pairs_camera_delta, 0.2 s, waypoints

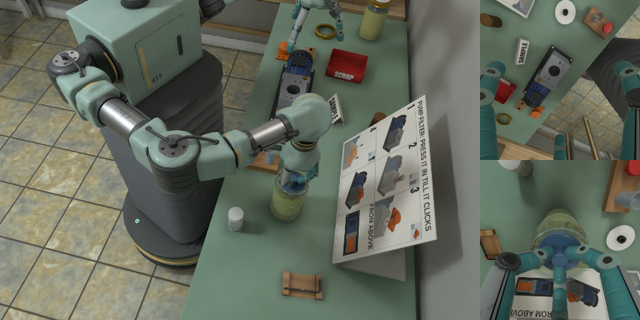R 137 45 913, -2 57 82, 64 -62 45, 17, tips 0 -17 146, 14 8 146, -14 8 146. L 179 -332 928, -2 57 82, -64 62 -45, 142, tips 0 82 147, 71 -41 147, -71 -41 147. Base. Camera 943, 2 -57 -82

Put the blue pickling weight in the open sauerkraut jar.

R: position x=+0 y=+2 z=+3 grip=-1 thumb thumb_x=+0 thumb_y=-1 thumb_z=+0 index index_x=+1 index_y=+0 index_z=+0 middle middle_x=-1 middle_y=+0 middle_z=+0 | L: position x=+0 y=+0 z=+0 rotation rx=+0.0 ry=+0.1 rz=-0.1 | base forward=+0 left=+0 turn_left=+0.0
